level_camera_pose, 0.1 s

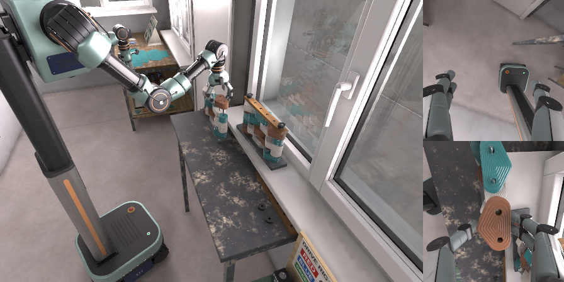R 39 571 1022, 8 99 8, 95 -10 29, 52, tips 0 -35 145, 12 34 147, -12 34 147. L -478 605 1378, 0 100 0, 65 0 -76, 126, tips 0 75 145, 12 -74 147, -12 -74 147. Base. Camera 782, 0 62 78, 100 0 0
R510643506508599508595490529052t500500500i500500500m500500500 L381651595500600500565500424126t500500500i500500500m500500500 B500500500

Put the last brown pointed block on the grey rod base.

R510644506508599508595490529037t500523494i500483497m500482496
